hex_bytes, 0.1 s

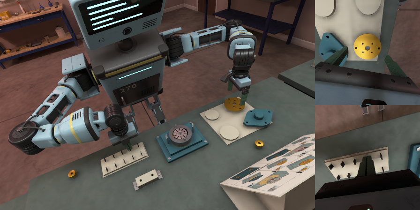R -238 643 449, 0 100 0, 93 0 38, 2. L 297 598 661, 0 100 0, -17 0 99, 110. Base. Camera 676, -11 67 74, 99 16 0

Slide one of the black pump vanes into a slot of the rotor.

8008007CD800800800FFF800800800800800800000800800800
